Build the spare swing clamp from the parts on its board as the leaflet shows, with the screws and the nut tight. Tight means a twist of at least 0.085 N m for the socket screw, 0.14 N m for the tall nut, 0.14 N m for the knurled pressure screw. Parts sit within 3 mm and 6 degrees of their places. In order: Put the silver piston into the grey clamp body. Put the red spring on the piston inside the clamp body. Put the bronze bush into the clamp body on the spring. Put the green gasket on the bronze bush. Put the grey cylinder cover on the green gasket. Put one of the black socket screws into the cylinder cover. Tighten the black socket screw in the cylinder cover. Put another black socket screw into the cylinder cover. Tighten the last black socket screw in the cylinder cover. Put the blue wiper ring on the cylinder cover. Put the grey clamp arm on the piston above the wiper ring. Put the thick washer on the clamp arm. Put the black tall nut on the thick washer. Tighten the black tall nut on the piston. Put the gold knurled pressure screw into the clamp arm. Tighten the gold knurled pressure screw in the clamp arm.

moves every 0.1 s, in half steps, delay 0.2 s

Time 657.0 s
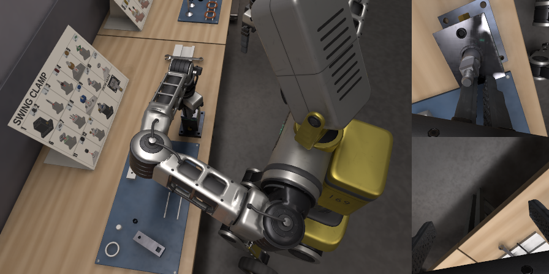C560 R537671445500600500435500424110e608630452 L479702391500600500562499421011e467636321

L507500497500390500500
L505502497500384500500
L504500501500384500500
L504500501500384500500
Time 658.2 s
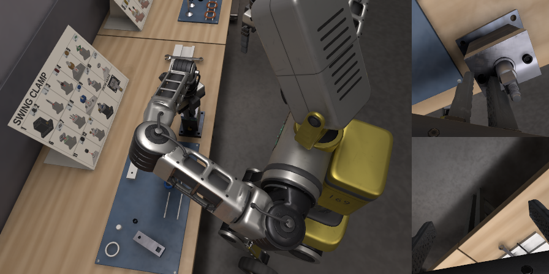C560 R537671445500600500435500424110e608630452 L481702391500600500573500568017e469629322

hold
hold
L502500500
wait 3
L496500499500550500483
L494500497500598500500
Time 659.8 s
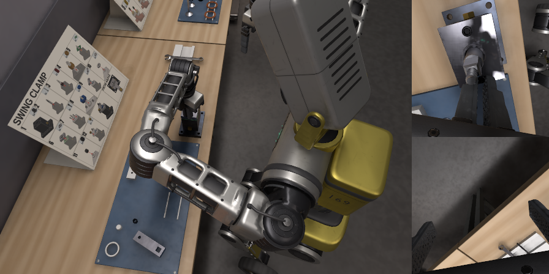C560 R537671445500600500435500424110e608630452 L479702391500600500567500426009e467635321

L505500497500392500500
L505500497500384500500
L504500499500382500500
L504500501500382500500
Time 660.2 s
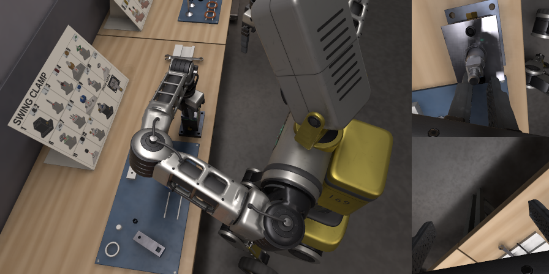C560 R537671445500600500435500424110e608630452 L480702390500600500594500467017e467633321

L506500501500384500500e509476505
L506500501500400500483
L500500500500482500500
L498500500500570500500
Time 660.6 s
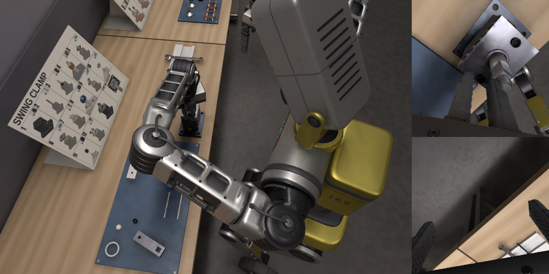C560 R537671445500600500435500424110e608630452 L481702390500600500586500552015e469629322

L496500499500610500500
L496500501500618500500
L496500501500616500500
L495500503500616500500
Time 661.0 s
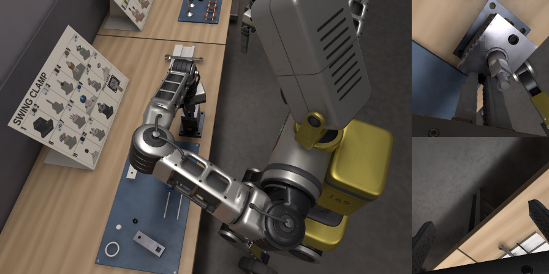C560 R537671445500600500435500424110e608630452 L480702390500600500600500504009e468632321

L495500503500616500500
L497500504500600500510
L500500502500518500508
L502500498500430500500e502486498
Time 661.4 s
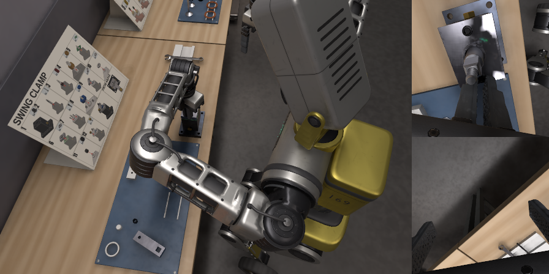C560 R537671445500600500435500424110e608630452 L479702391500600500568500427011e467636321

L505500497500392500500
L505500497500384500500
L504500499502382500500
L506500501502384500500
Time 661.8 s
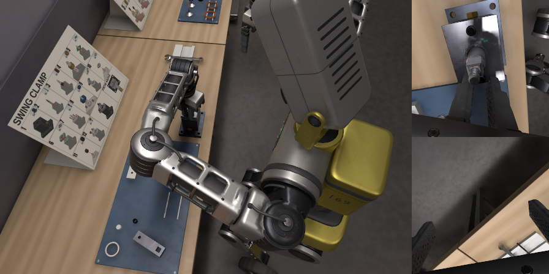C560 R537671445500600500435500424110e608630452 L480702390500600500594500467017e467633321

L504500501500384498500
L504500503500392498500e509482507
L502500502500432500500
hold
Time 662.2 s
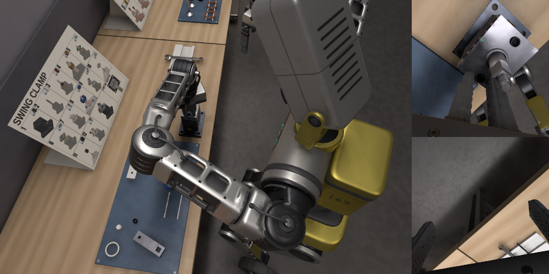C560 R537671445500600500435500424110e608630452 L481702390500600500585500552017e469630321

hold
L500500500500500500500
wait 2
L500500500500500500483
hold
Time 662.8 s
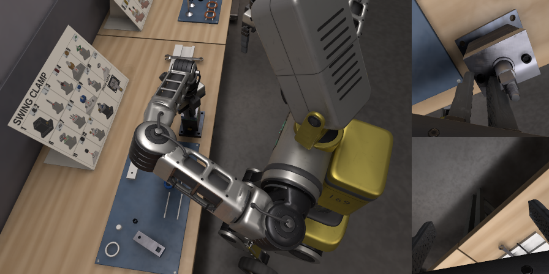C560 R537671445500600500435500424110e608630452 L481702391500600500573500568017e469629322

hold
hold
L500500500498508500500
L500500498500544500500
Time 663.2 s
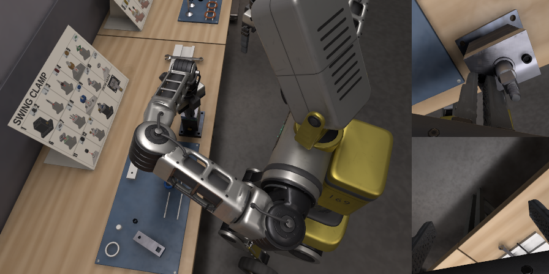C560 R537671445500600500435500424110e608630452 L481702391500600500573500568009e469629322

L498500498500582500500
L496500497500600500500
L496500499500604500500
L496500501500604500500
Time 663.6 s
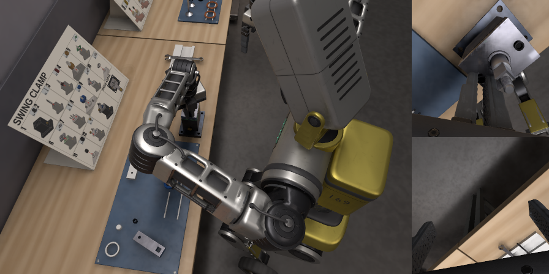C560 R537671445500600500435500424110e608630452 L481702390500600500597500523009e468631321

L496500501500602500500
L496500501500598500500
L498500502500590500500
L498500502500560500500
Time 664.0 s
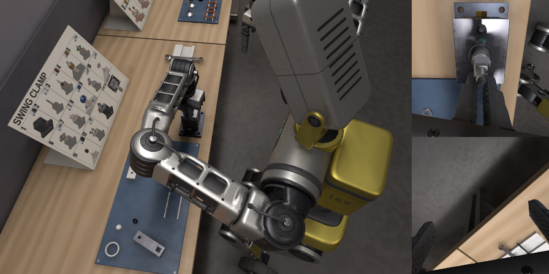C560 R537671445500600500435500424110e608630452 L480702391500600500586500449009e467635321

L498500500500528500500
hold
L500500500500502500510
L500500500500500500508
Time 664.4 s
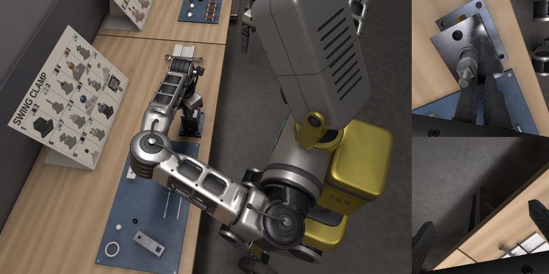C560 R537671445500600500435500424110e608630452 L479702391500600500568500427009e467636321

hold
hold
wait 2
L502500498500458500500e504486503
L502500498500414500500
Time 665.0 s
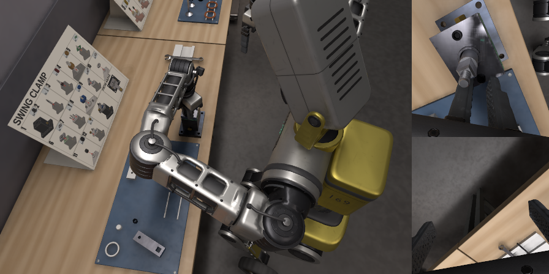C560 R537671445500600500435500424110e608630452 L479702391500600500568500427017e467636321

L504500499500398500500
L504500499500396500500
L504500499500398500500
L504500499500398500500
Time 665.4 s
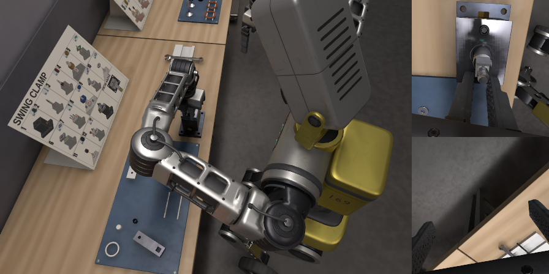C560 R537671445500600500435500424110e608630452 L480702390500600500599500490017e468632321

L504500501500398500500
L504500503500404500500
L502500502500440500500
L502500500500480500483
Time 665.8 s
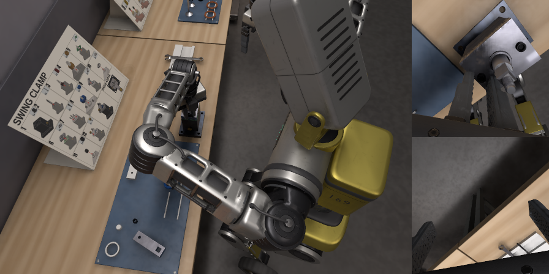C560 R537671445500600500435500424110e608630452 L481702390500600500579500561017e469630321

hold
L500500500
hold
L500500500500508500500
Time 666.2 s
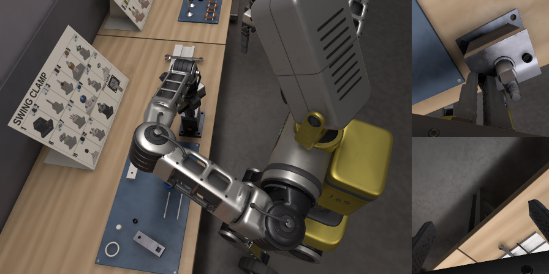C560 R537671445500600500435500424110e608630452 L481702390500600500573500568008e469629322

L498500500500544500500
L496500499500582500500
L496500499500600500500
L496500499500604500500e496508497
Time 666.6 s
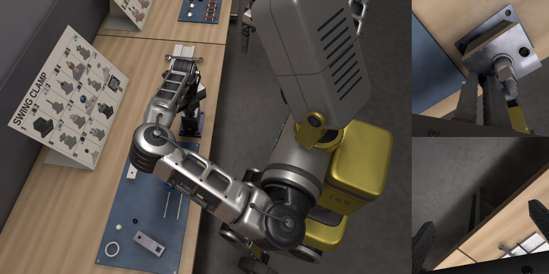C560 R537671445500600500435500424110e608630452 L481702390500600500591500541009e468631321

L496500499500604500500
L496500501500602500500
L496500501500600500500
L498500502500590500500
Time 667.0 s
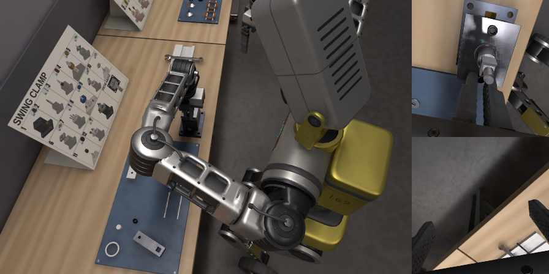C560 R537671445500600500435500424110e608630452 L480702390500600500594500465009e467633321

L498500502500558500500
L500500500500526500500
L500500500500510500500
L500500500500504500510
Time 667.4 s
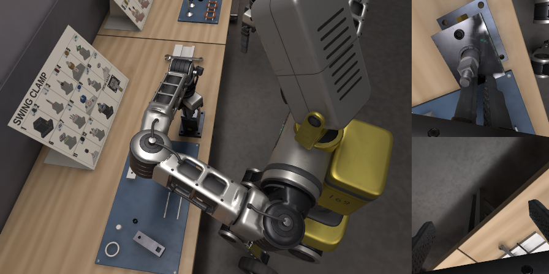C560 R537671445500600500435500424110e608630452 L479702391500600500569500428009e467635320

L500500500500502500508
hold
hold
hold
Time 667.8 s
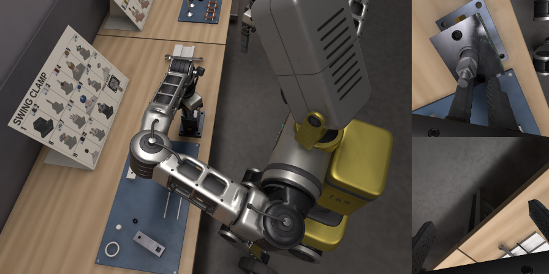C560 R537671445500600500435500424110e608630452 L479702391500600500568500426017e467635320

hold
L500482500
L500462500
L500446500
L500440500
L500444500
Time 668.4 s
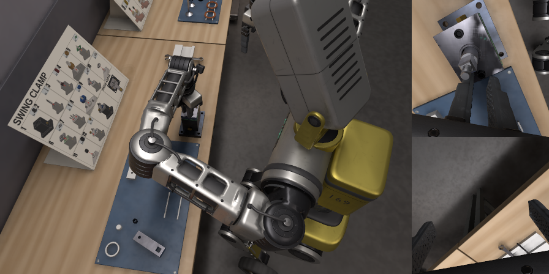C560 R537671445500600500435500424110e608630452 L479697391500600500568500426017e467632320

L500458500
L500478500
hold
L500500500
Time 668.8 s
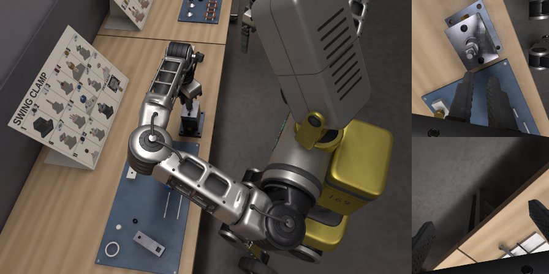C560 R537671445500600500435500424110e608630452 L479686391500600501568500426017e468628319

hold
L499502496500500500504
L492514473500502500500
L483528447500504500506
L475540424500506500500
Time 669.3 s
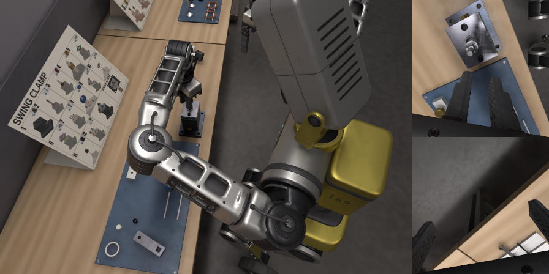C560 R537671445500600500435500424110e608630452 L479687388500600500567500426021e467628317

L471548407500510500505e468512415
L470550401498510500500
L470550401498510500506
L470550401500510498500
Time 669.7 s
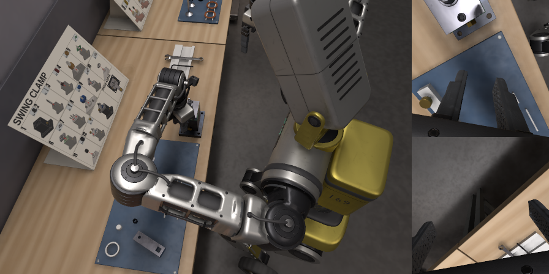C560 R537671445500600500435500424110e608630452 L473697369499600500562500422032e460631299

L470550401500508500506
L470550403498508500500
L473550409498508500503
L481550437500508500500e507522440
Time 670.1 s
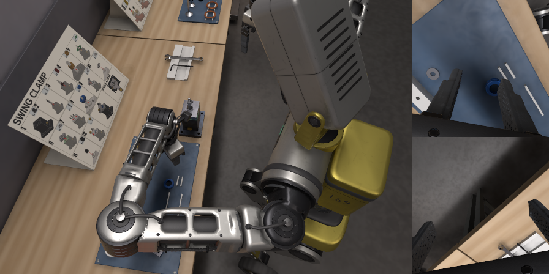C560 R537671445500600500435500424110e608630452 L466708347500600500557500418044e458637277

L489546466500506500500e504516474
L496528487
L499510496
hold
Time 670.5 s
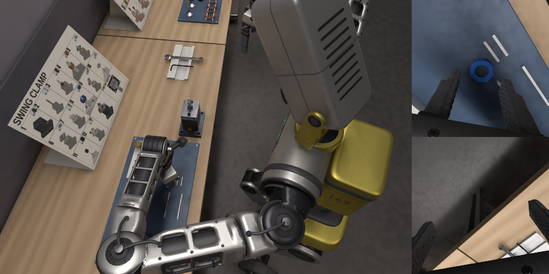C560 R537671445500600500435500424110e608630452 L463717338500600500553500415047e459641268

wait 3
L500500502
L498498502
hold
hold
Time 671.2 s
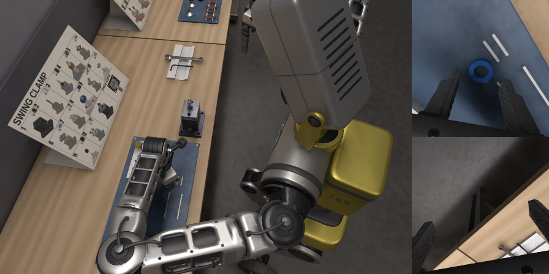C560 R537671445500600500435500424110e608630452 L463717338500600500553500415047e459641269

hold
L500520500
L502540498
L502540498
L500528500
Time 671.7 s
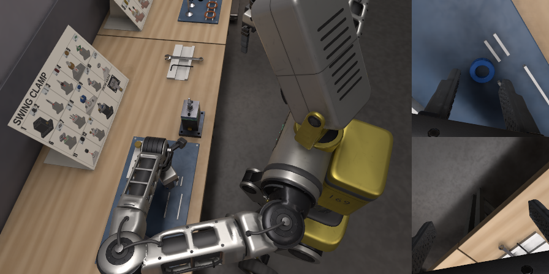C560 R537671445500600500435500424110e608630452 L463720338500600500553500415047e459643269

L502516502
L500506500
hold
L500500500500500500460
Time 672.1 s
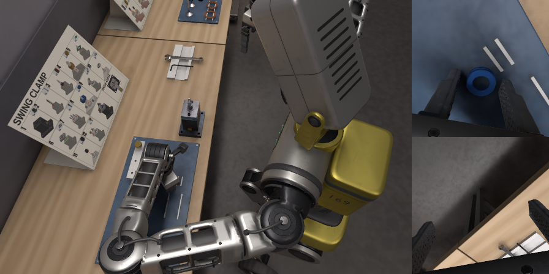C560 R537671445500600500435500424110e608630452 L463725338500600500553500415047e458645270

L500500500500500500460
L500500500500500500460
L500500500500500500490
L500500500500500500490
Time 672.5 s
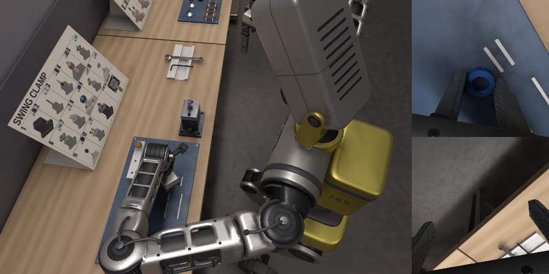C560 R537671445500600500435500424110e608630452 L463725338500600500553500415033e458645270

L500500500500500500490
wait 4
L503468507500498500500
L506436515500492500500
L510418532500480500500
L514412546500472500500e499454536
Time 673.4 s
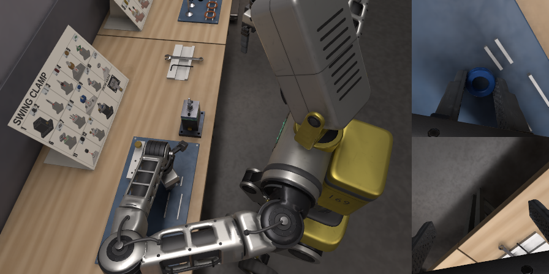C560 R537671445500600500435500424110e608630452 L464718339500600500556500417033e459642270

L514410555500468500500e501448549
L516412557500468500500
L519418563500466500500
L522426572500464498500
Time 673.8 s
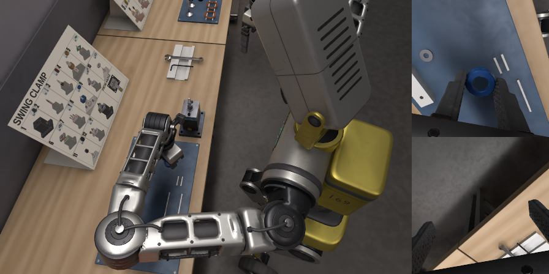C560 R537671445500600500435500424110e608630452 L467699350500600500573500432033e459632280

L524442584500464500500
L527458593500464500500
L528478599500466500500
L528492601502468500500e532488602
